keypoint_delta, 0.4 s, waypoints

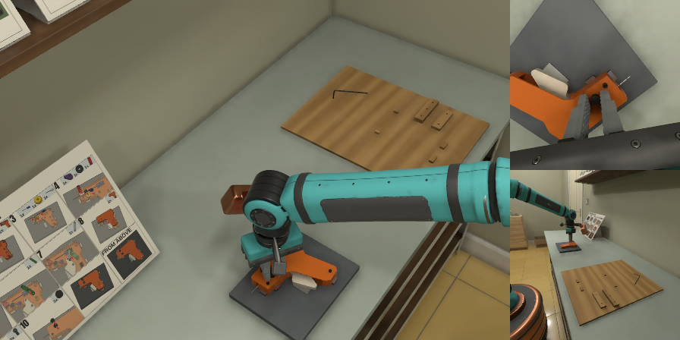R 0 1008 669, 0 100 0, -93 0 -36, 16. Camera 1060, -3 73 69, 100 4 0

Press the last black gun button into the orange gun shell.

R500487500
